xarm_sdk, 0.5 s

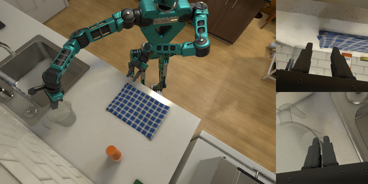R 471 -691 120, 26 -34 -90, -86 -50 -6, 9. L 328 -250 57, 52 -62 -59, 77 64 -1, 41. Camera 865 -345 933, -44 12 -89, 19 98 4
right.set_servo_cartesian([471.3, -690.6, 120.4, -176.0, -25.2, -61.6])
right.set_gripper_position(84)
left.set_servo_cartesian([328.3, -250.0, 57.1, -179.5, 54.1, 130.4])
left.set_gripper_position(366)

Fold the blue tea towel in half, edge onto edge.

right.set_servo_cartesian([457.8, -657.6, 119.4, -176.8, -25.0, -80.9])
right.set_gripper_position(65)
left.set_servo_cartesian([328.0, -250.0, 57.2, -179.5, 54.1, 130.4])
